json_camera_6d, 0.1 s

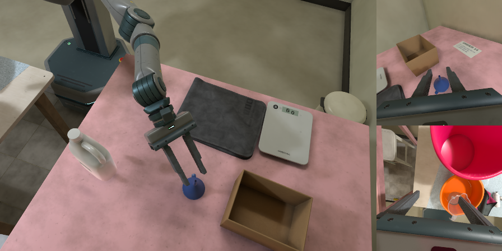R -762 -230 722, -6 49 87, -95 -31 11, 128. L 15 136 707, 44 87 20, -81 49 -32, 47. Camera 795, 6 -49 -87
{"right": {"position": [-0.762, -0.230, 0.722], "rotation": [-0.321, 0.814, -0.485, -0.945, -0.308, 0.108], "gripper": 0.128}, "left": {"position": [0.015, 0.136, 0.707], "rotation": [0.379, 0.022, -0.925, -0.813, 0.486, -0.322], "gripper": 0.047}}

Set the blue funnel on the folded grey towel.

{"right": {"position": [-0.762, -0.230, 0.722], "rotation": [-0.321, 0.814, -0.484, -0.945, -0.308, 0.109], "gripper": 0.128}, "left": {"position": [0.017, 0.150, 0.725], "rotation": [0.380, 0.023, -0.925, -0.812, 0.486, -0.321], "gripper": 0.035}}
